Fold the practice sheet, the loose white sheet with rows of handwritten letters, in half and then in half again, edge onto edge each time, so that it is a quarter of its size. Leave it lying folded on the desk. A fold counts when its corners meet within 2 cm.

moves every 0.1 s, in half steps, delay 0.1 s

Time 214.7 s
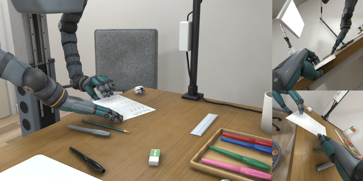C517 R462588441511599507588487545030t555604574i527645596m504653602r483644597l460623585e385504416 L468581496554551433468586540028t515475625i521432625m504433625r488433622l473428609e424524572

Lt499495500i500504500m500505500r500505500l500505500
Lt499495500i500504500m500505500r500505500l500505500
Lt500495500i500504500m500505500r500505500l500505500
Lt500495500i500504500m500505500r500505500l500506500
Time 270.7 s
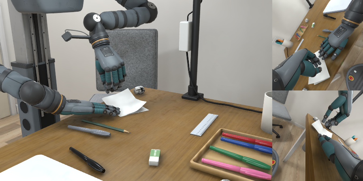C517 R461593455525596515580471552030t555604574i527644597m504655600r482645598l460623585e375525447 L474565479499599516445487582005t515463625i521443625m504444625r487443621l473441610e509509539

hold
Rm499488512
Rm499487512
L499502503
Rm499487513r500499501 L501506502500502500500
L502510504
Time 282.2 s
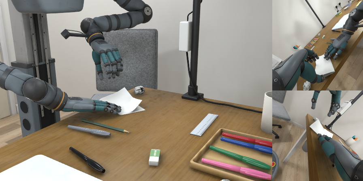C517 R461593460525596515582471550030t555604574i527643597m503654601r482645597l460623585e373525449 L471559494516595473449531581061t515491625i521416625m504416625r487415622l473413609e505511566

R484510503496494506500i500500499m504489512 L491504513476498487500e472516531
R484510503 L489506514477498484500e465520534
R484510503498494505500m504488512 L488506517479498483500e465518534
R484510503 L488506517480500485500
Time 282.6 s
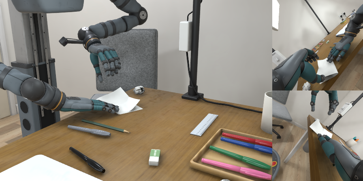C517 R459593460524596515580472552030t555604574i527643597m503654601r482645597l460623585e372524448 L470559497526587457453550573061t515491625i521416625m504416625r487415622l473413609e499514572

R484510503496494506500m504488511 L487508515481500487500
R484512503496494506500m504488511 L485510516481498487500
R484512503496494506500 L484512514481498487500e474518506
R484510503 L486512513483500488500
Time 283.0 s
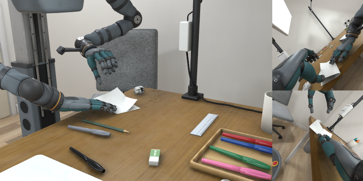C517 R458593460524596516579471554029t555604574i527643597m504654602r482645597l460623585e372524448 L467561500535576445459565564061t515491625i521416625m504416625r487415622l473413609e494517575

R486510504497494508500 L485512511484500490500e474516506
R490510502 L488510508490500493500
R490510502
R490510502496498506500
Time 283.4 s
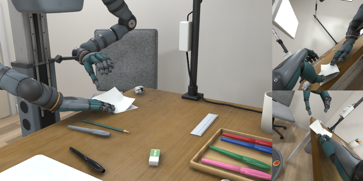C517 R457593460524596516578471556029t555604574i527643596m504654601r482645597l460623585e371523447 L465563501540567438464574556061t515491625i521416625m504416625r487415622l473413609e488520576

Rm503487512
hold
L500506500497500499500
R490510502 L498516501494498496500
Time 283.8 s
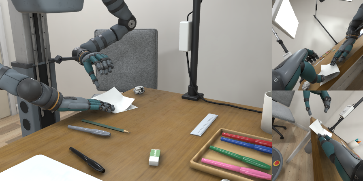C517 R456593461524596516578471556029t555604574i527643596m505653601r482645597l460623585e371523448 L465563502540567437464575556061t515491625i521416625m504416625r487415622l473413609e488520576

L498524501493498494500
R490510502m503488512 L497526499493498494500
R490510502 L496528497493498494500
R488510503m503488513 L498530496493496494500
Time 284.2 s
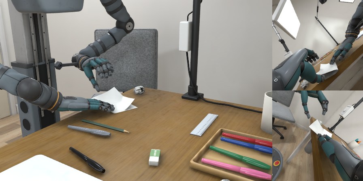C517 R456592461524596516578471556029t555604574i527643596m504653602r482645598l460623585e371523448 L465567501543562435466578552061t515491625i521416625m504416625r487415622l473413609e485523574

L499528498491496495500
Rm503487513 L499528498491498495500
Rm503488512 L502526495494498496500e474514492
Rm503488511 L503526492496498497500
